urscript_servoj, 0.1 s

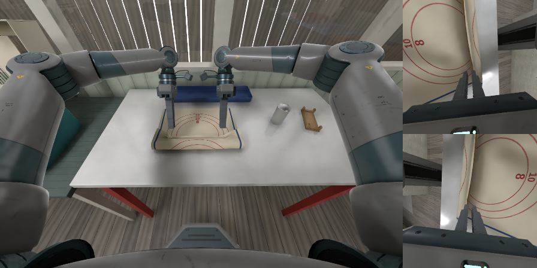R joints 100 20 -104 81 -53 97 -32, 551 -93 916, -51 -1 -86, 86 1 -51, 11. L joints 97 26 -99 84 123 -101 -30, 548 130 916, -51 -1 -86, -86 -2 51, 12. Torso joints 611. Base. Head 0 49. Camera 135 0 1333, 66 0 -76, 0 -100 0
servoj([1.7409, 0.3576, -1.8184, 1.4192, -0.9312, 1.7013, -0.5587]) # right
rq_move(232) # right
servoj([1.6898, 0.4508, -1.7267, 1.4692, 2.1454, -1.7611, -0.5259]) # left
rq_move(231) # left
set_torso([0.611])
set_base([0.000, 0.000, 0.0000])
set_head([0.0002, 0.8509])

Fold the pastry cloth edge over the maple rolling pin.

servoj([1.7950, 0.4228, -1.8200, 1.6400, -1.0311, 1.5626, -0.4343]) # right
rq_move(236) # right
servoj([1.7397, 0.5222, -1.7317, 1.6942, 2.0500, -1.6270, -0.4072]) # left
rq_move(235) # left
set_base([0.000, 0.000, -0.0001])
